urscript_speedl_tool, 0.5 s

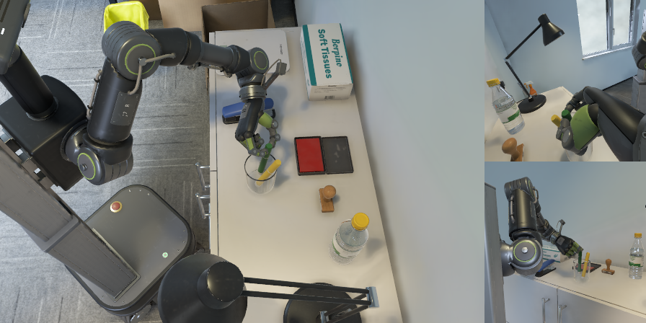R 39 859 490, 58 57 -58, -67 -8 -74, 6, tips 18 34 97, 22 64 97, 7 50 63, -12 47 57, -26 45 52. Camera 1793, -3 88 48, 100 3 0

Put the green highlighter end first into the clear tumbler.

speedl(in_tool([-0.034, 0.000, 0.019, 0.00, 0.00, 0.00]), a=5)
rq_move(255)
set_thumb([0.000, 0.000, 0.000])
set_index([0.000, 0.000, 0.000])
set_middle([0.000, 0.000, 0.000])
set_ring([0.000, 0.000, 0.000])
set_little([0.000, 0.000, 0.000])
